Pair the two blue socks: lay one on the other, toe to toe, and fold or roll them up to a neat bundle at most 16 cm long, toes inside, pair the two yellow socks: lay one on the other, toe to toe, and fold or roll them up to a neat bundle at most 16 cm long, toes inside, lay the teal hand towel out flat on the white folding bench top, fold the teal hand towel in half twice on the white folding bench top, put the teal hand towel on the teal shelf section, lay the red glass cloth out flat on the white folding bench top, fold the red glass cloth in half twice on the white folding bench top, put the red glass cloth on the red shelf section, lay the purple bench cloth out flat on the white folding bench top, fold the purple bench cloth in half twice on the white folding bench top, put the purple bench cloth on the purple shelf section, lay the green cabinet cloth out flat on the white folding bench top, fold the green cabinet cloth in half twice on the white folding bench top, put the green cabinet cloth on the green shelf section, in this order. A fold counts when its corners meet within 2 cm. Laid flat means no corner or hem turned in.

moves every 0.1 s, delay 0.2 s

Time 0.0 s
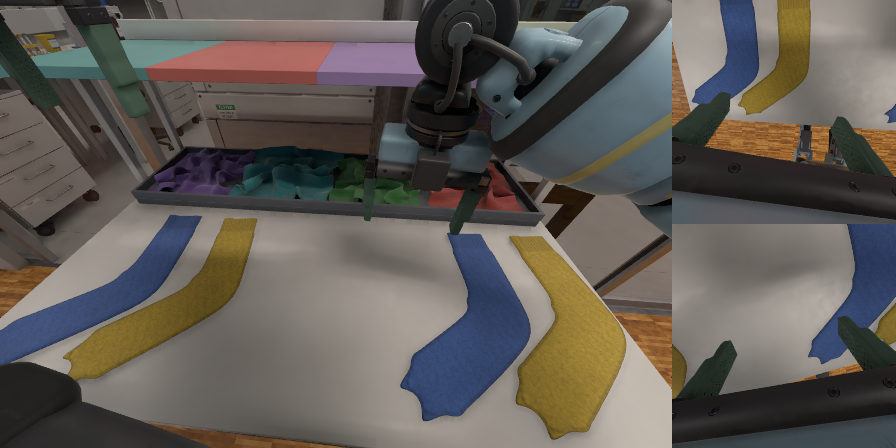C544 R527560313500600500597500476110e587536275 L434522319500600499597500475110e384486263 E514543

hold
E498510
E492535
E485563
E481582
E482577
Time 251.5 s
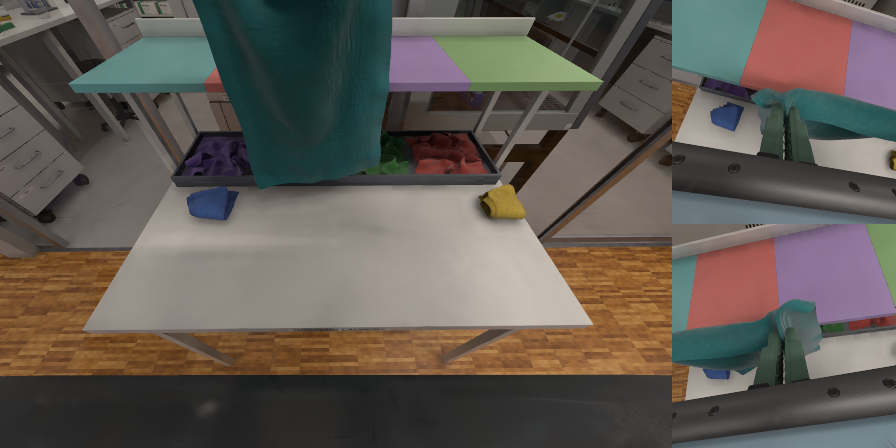C552 R510502358494568573600500509004e576501291 L462502354494572569600503506004e405501284 E500552

hold
hold
hold
hold
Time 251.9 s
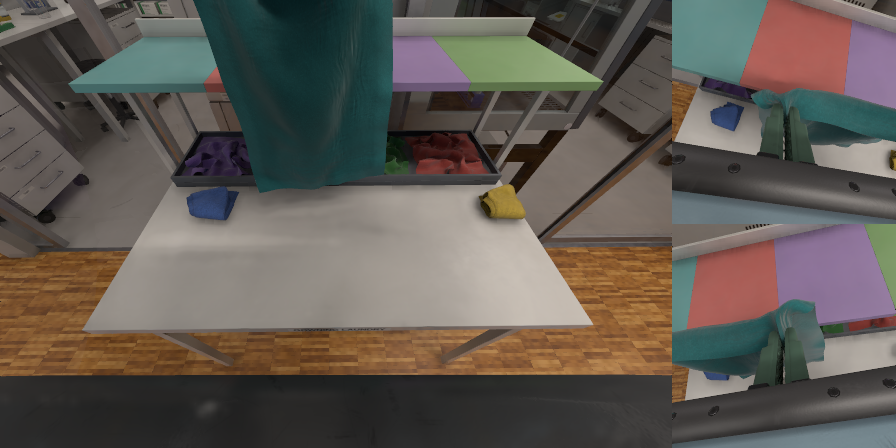C552 R510502358494567574600500508004e576502290 L462502354494572569600503506004e405501284 E500552

hold
hold
hold
hold
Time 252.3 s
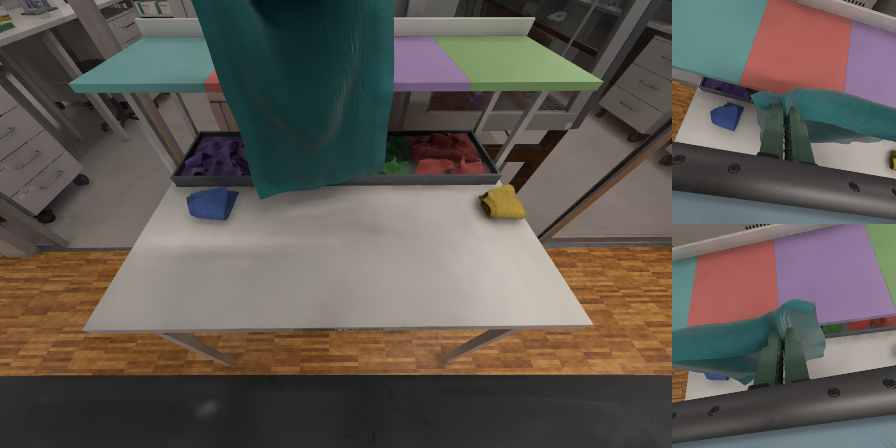C552 R510502358494567574600500508004e576502291 L462502354494572569600503506004e405501284 E500552

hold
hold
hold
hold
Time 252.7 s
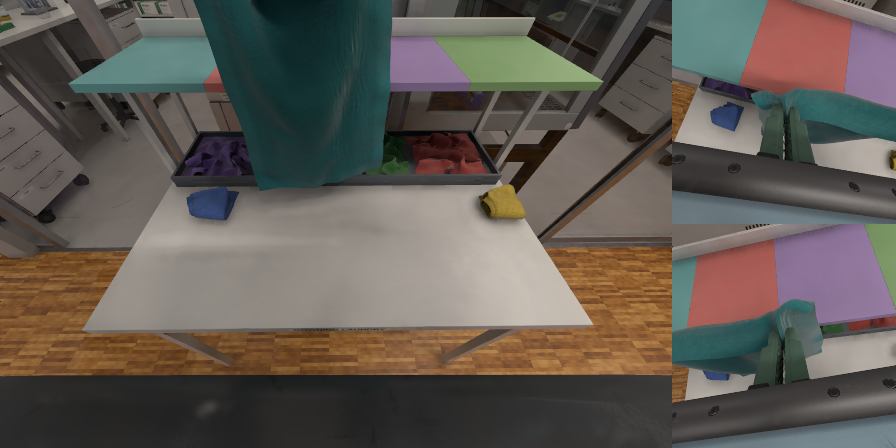C552 R510502358494567574600500508004e576502291 L462502354494572569600503506004e405501284 E500552

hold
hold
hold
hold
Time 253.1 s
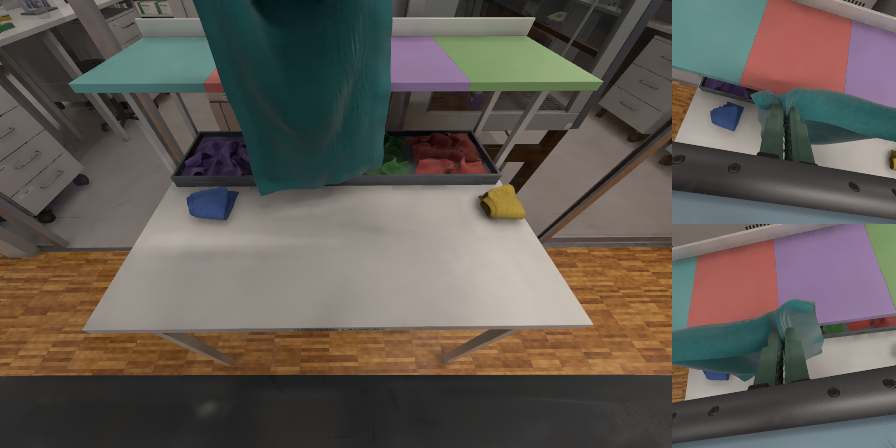C552 R510502358494567574600500508004e576502291 L462502354494572569600503506004e405501284 E500552

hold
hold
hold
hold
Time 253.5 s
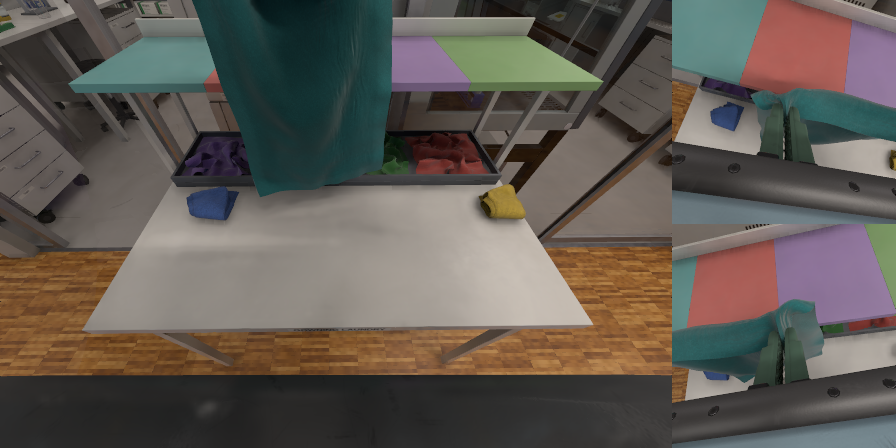C552 R510502358494567574600500508004e576502291 L462502354494572569600503506004e405501284 E500552

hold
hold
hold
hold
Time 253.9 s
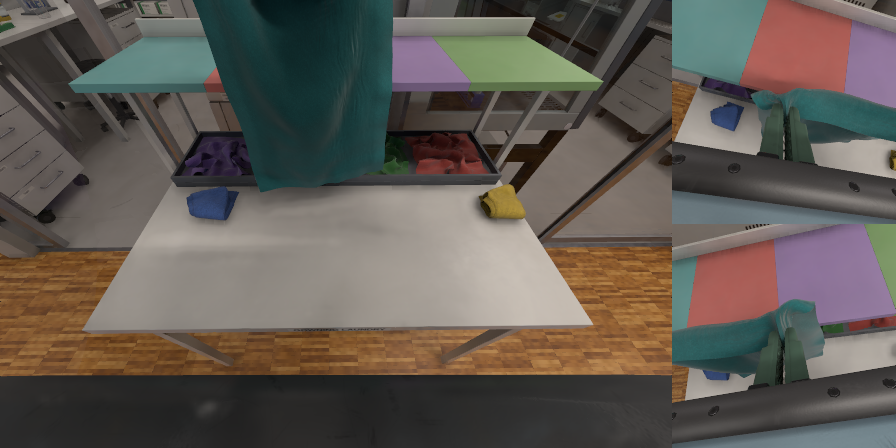C552 R510502358494567574600500508004e576502291 L462502354494572569600503506004e405501284 E500552

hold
R495500502500497501500e500498499 L496500498500498500500
R489501504501494501500 L492500495500497500500
R482501506502491501500 L485501492499495500500
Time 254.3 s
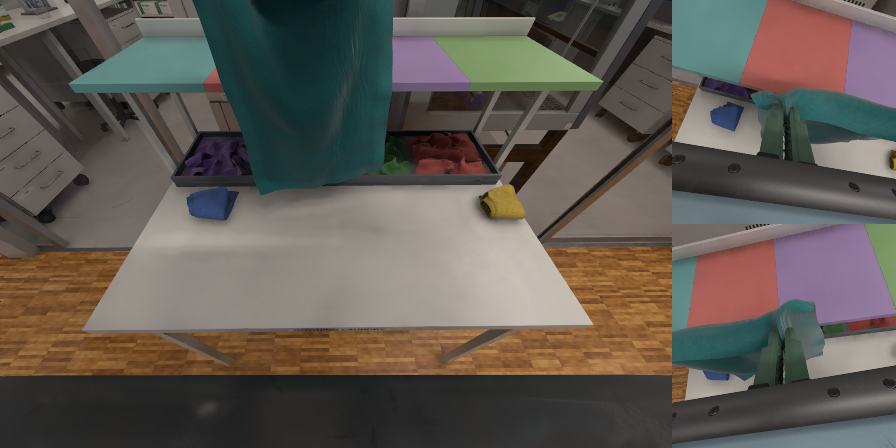C552 R510502358494567574600500509004e576502291 L461502354494572569600503506004e405501284 E500552

R475501509503488501500 L479502489499492500500
R469501511504484502500 L476502486499490501500
R466501512504482502500 L475502484499489501500
R465503512504481502500 L475503482498488500500
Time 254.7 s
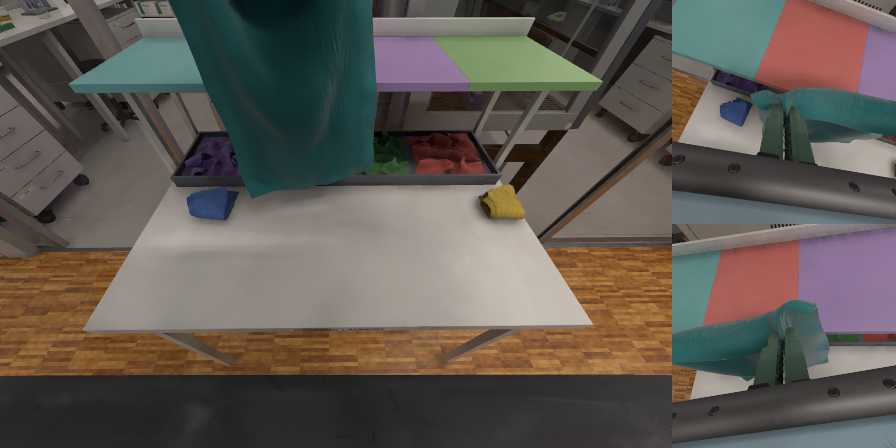C552 R501503362482565574597501524004e574503292 L454503350488572568599503515004e402501283 E500552

R465503510504482502500 L476503482498488500500e488497490
R468504509504483501500 L480504484498489500500e490493488
R471504507504485501500 L484504485498489500500e493491488
R475505505503487500500 L489506486498490499500e495494492
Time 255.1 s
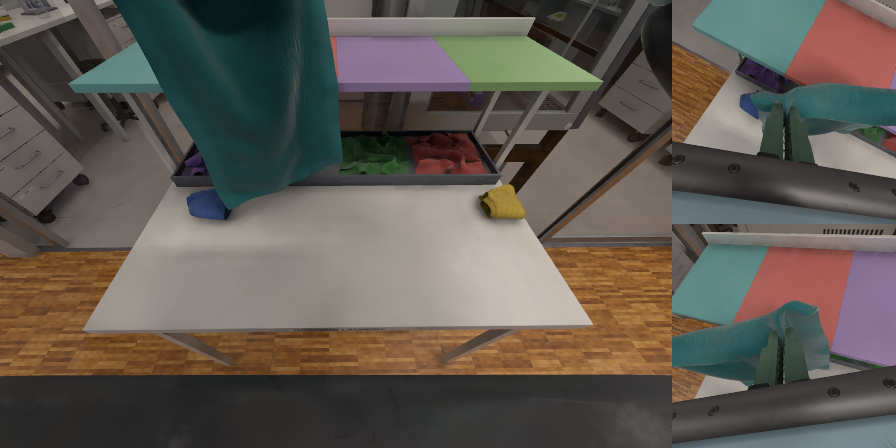C552 R486504366461561569587501549004e568508295 L444504343476574563595504531004e396500279 E500552

R479507503503489499500 L493508487498492499500
R479509502503489499500 L496510489498493498500
R479513502503490498500 L497513489498492497500e497499496
R480514502503491498500 L497514489498493496500e495496493
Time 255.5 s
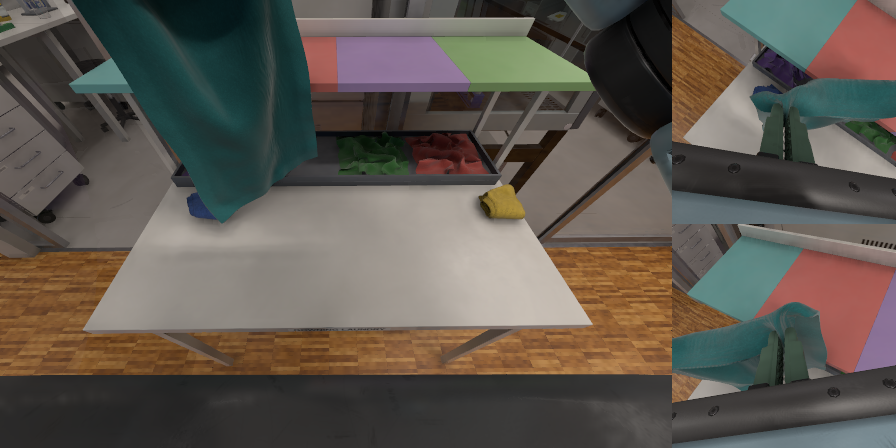C552 R476507369449558564577498564004e562512297 L440507337469576558590503544004e394498276 E500552

R481515501503492497500 L497515489497493496500e494499495
R483517500503491497500 L498517489497493496500e495503498
R486520501502492497500 L499520490497493496500e495506500
R490519501502492497500 L499519491497493496500
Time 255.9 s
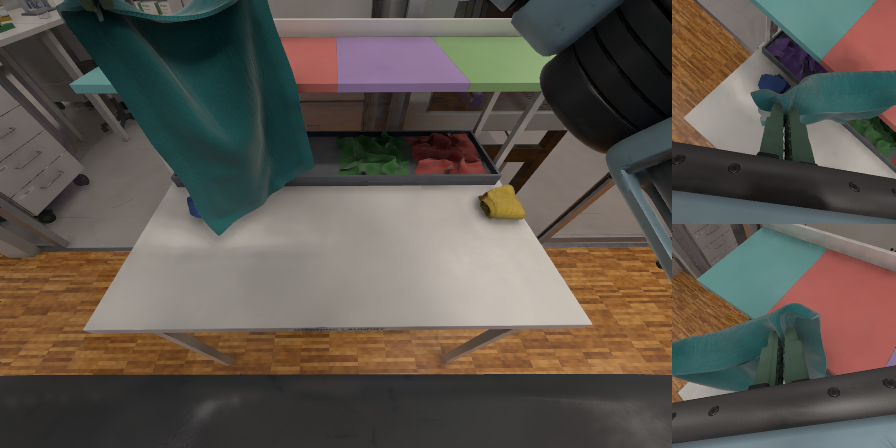C552 R467513369443557559568492573004e556516298 L438513333468579552585500553004e392498274 E500552

R494518500503492496500 L500518491497494496500
R499520500503492495500 L504520490497494495500e498502500
R502521499502493494500 L510521490496494495500e501496499
R505521499502493493500 L517521491496494495500e507497504
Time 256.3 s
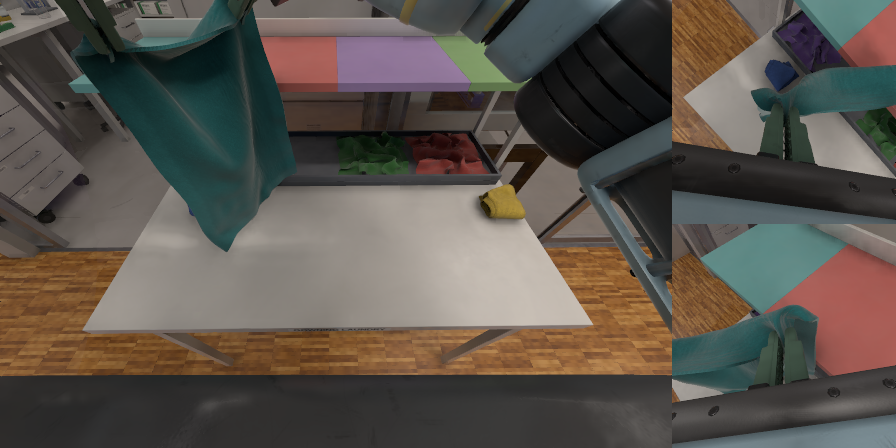C552 R463522369439559554558486580004e554520299 L438522328468583545580497561004e390501274 E500552

R507523499501493492500 L522523492495494495500e511501510
R508525499501494492500 L525525493495494495500e514503513
R509524498502494492500 L526524493496494495500
R512526497501494491500 L527525493496494496500
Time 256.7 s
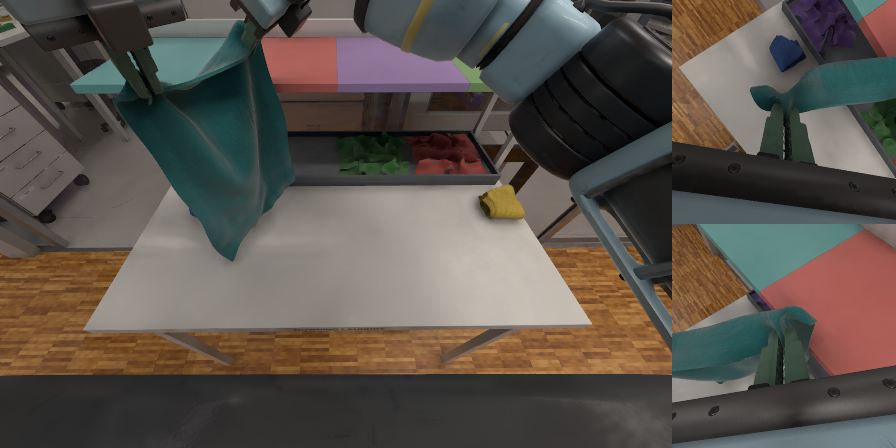C552 R466531369440564549548479585004e556525300 L446532325471588537573496568004e392501276 E500552

R514524497500495491500e510504501 L527524493496495496500
R516525497500496491500 L528525493496495496500
R519525497500496491500 L529526493497495497500
R522527496499496491500 L531526494497495497500
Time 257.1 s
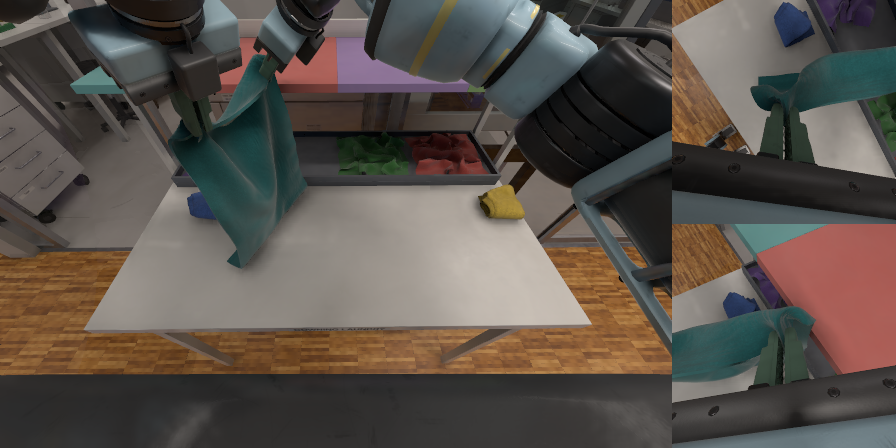C552 R471543368446570546538472588004e560528301 L457543322473592529567496574004e399502282 E500552

R524526496498496491500 L532526495497495497500
R525527496498496491500 L533527495497495497500
R525527497498496491500 L533527495497496496500e526508513
R526528497498497490500 L534527496497496496500e526509512
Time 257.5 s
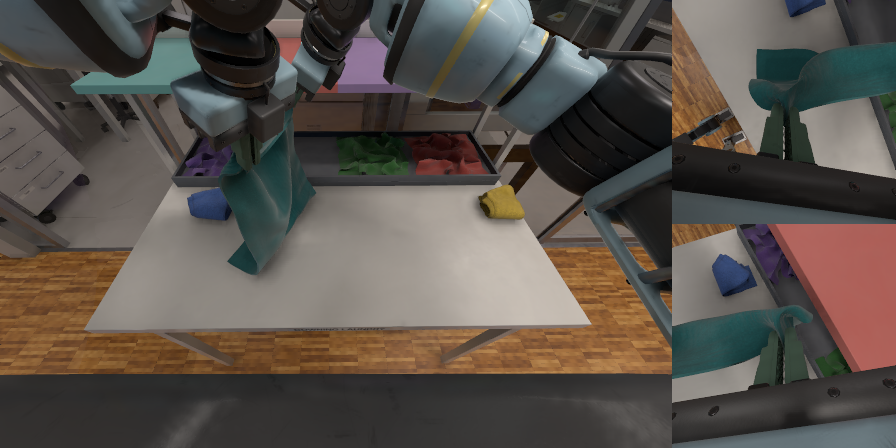C552 R480554367453578542529469591004e567532302 L471554319475594523561497579004e408506289 E500552

R526527497498497490500e514504499 L533526496497496496500e526512512
R526527497498497490500e514503499 L533527496497496495500e524514512
R527528498497497490500e512505499 L533529496497496495500e523516511
R527530497497497490500 L533530496496496494500e523517510
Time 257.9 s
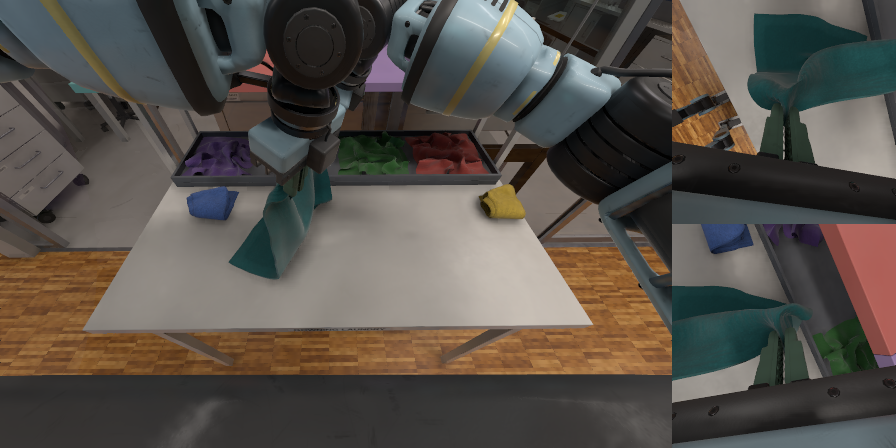C552 R491565365463585537520468593004e573535301 L485565317479596517556497583004e420509294 E500552

R528529498497498489500 L535529497497496493500
R530529498496498489500 L535529497497496493500
R531530498495498489500 L535530497497496493500
R531529498496498490500 L534529498497496493500e521527507
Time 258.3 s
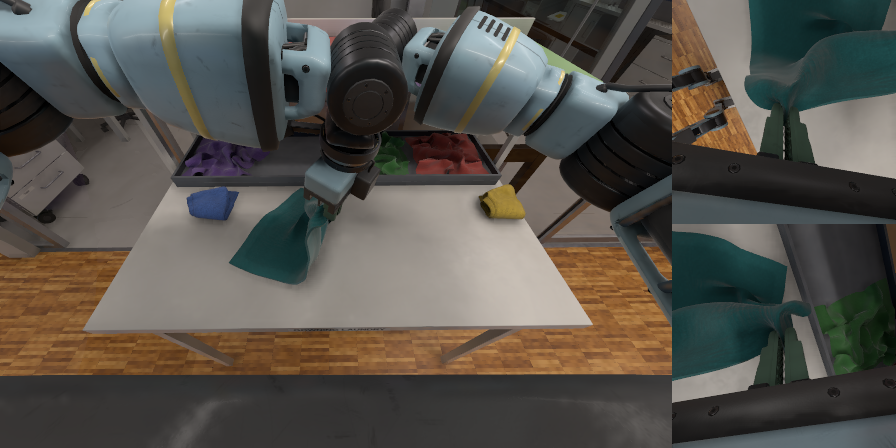C552 R503578364475591532512470595004e579537301 L500578315487598511551497586004e430517298 E500552

R530529498496499491500 L533529497498497493500
R528528498496499492500 L532529498499497493500
R527527498496499494500 L531528499500497494500
R528528499495499496500 L531529499500497494500
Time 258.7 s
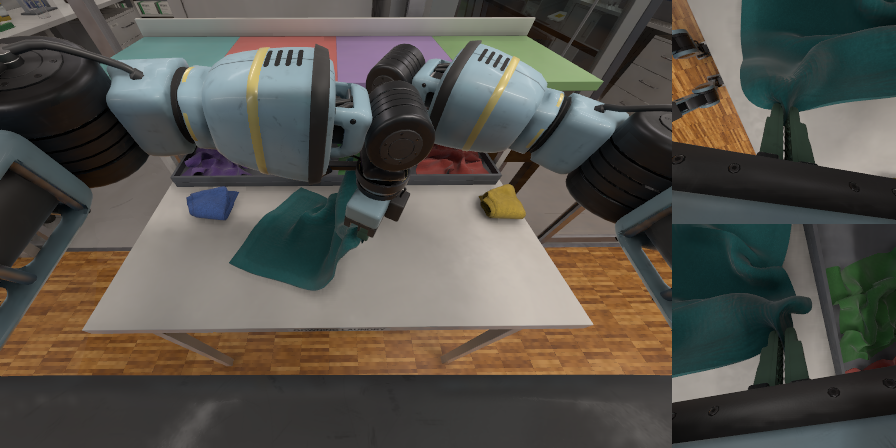C552 R516591363487596526506475597004e583541300 L515591314496600507546496588004e440527301 E500552

R530529499495498496500 L532529500501497494500
R530530499495499497500e512509496 L532530500502497493500
R529531499495499497500 L532530500502497493500
R529531499496499497500 L532530500501497493500
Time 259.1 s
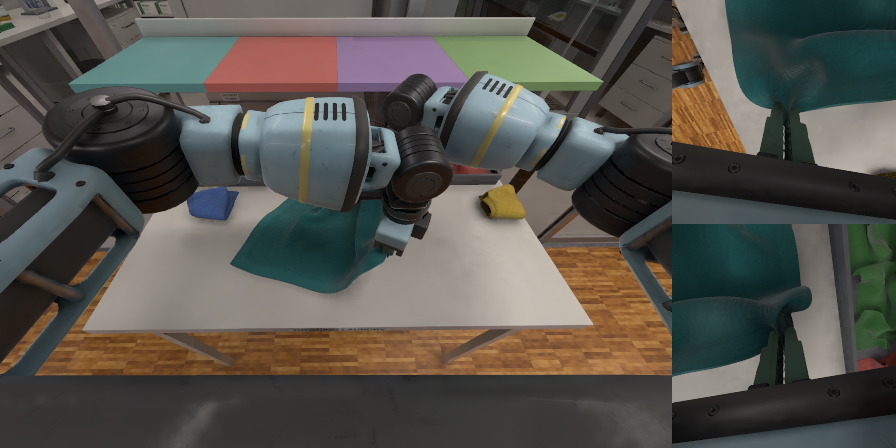C552 R529603362493598519503481598004e588546298 L528603314504600507542492590004e450537302 E500552

R529531499496499497500 L531529500501497493500e521519494
R529529500496499498500 L530528499502497494500
R526526500496499498500 L527526500502498494500
R523523499496499498500 L523523500502498494500
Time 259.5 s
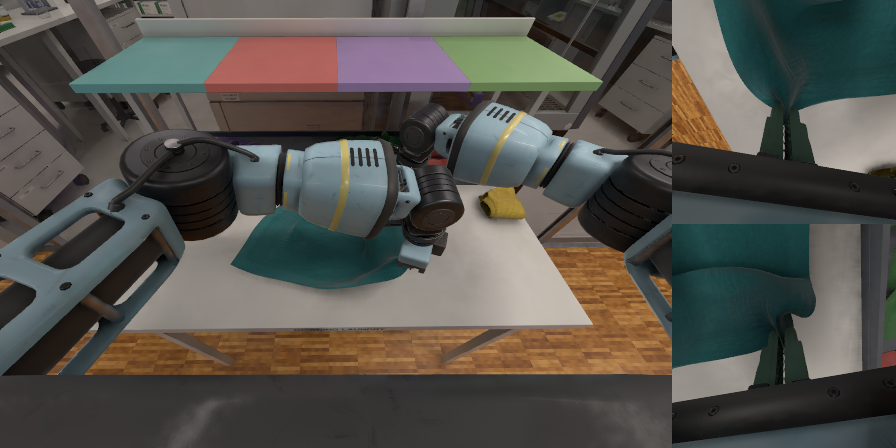C552 R541617362497599513501487599004e592552297 L542617314514599509537486592004e459547300 E500552

R518518500497499498500 L519518500502498495500
R513513500498500499500 L514513499
R508509500 L509509500500499498500
R504503501 L504504500
